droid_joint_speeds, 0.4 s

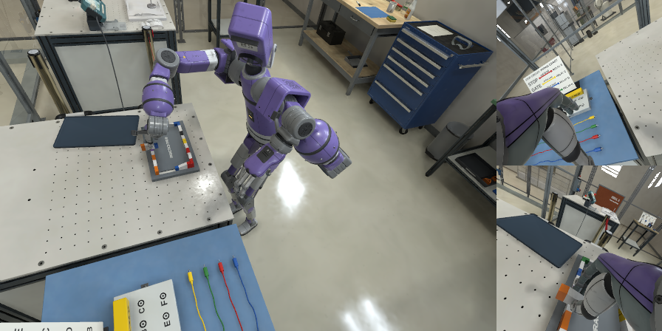R joints 122 7 -116 76 -86 105 -6, 524 -84 112, 17 -5 -98, -28 -96 0, 10, tips 15 34 124, 24 59 126, 6 60 125, -10 41 58. L joints 42 84 26 108 88 -101 15, 377 442 352, 0 0 -100, -100 0 0, 96, tips 15 12 123, 21 -106 124, 4 -106 125, -13 -107 122. Torso joints 474. Base. Camera 723 791 978, -44 -49 -75, -81 57 11

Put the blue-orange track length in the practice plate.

[-0.38, -0.47, 0.43, -0.35, -0.30, 0.33, 0.15, 1.00, 0.000, 0.000, 0.000, 0.000, 0.000, 0.000, 0.000, 0.000, 0.000, 0.000, 0.000, 0.000, 0.00, 0.01, 0.00, 0.00, 0.00, 0.01, 0.00, 0.00, 0.000, 0.000, 0.000, 0.000, 0.000, 0.000, 0.000, 0.000, 0.000, 0.000, 0.000, 0.000, 0.000, 0.000, 0.000, 0.000]
